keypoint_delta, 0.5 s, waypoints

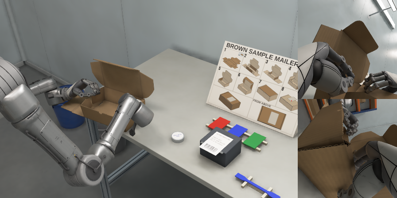R -135 986 1367, 25 66 71, -75 -34 57, 41, tips 14 24 134, 25 83 136, 7 79 135, -12 78 131. L -329 960 1465, 80 17 -57, -52 68 -52, 0, tips 19 -50 131, 25 -60 135, 6 -59 133, -11 -63 130. Base. Camera 1846, -4 57 82, 100 8 0

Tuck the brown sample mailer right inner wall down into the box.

R499500500498498502504502497t500502499i499499499m500499500r500499500 L491484496498490492512487515t497514503i500495501m500493502r500498501 B500500500
